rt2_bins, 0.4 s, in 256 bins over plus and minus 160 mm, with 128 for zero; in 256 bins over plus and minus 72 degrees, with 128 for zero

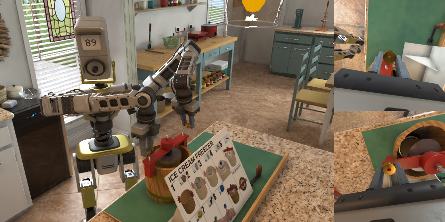R 478 104 259, 0 0 -100, -61 79 0, 31. L 338 326 263, -12 21 -97, 87 49 0, 31. Base. Camera 1357 -123 824, -86 30 -41, 33 94 0

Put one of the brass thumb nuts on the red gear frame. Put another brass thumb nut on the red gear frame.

0 135 132 126 128 128 128 207 128 128 128 128 128 128 255 128 128 128
